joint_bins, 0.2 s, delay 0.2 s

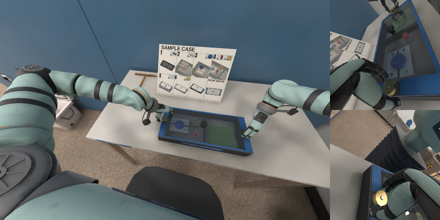R joints 81 66 -94 86 161 -101 -94, 417 -284 923, 0 1 -100, -87 50 1, 45, tips 13 10 105, 17 68 105, 3 68 106. L joints 74 65 -86 126 65 -48 52, 400 106 923, -1 1 -100, -61 80 1, 46, tips 13 -10 104, 18 -68 105, 3 -69 105. Torso joints 281. Base. Head 14 49. Camera 113 19 1401, 57 16 -80, 25 -97 -2

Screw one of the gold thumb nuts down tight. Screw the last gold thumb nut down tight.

132 119 127 134 118 104 108 143 128 128 128 128 128 128 128 128 128 125 112 132 134 132 63 213 144 128 128 128 128 128 128 128 128 128 128 128 128 128 128 128
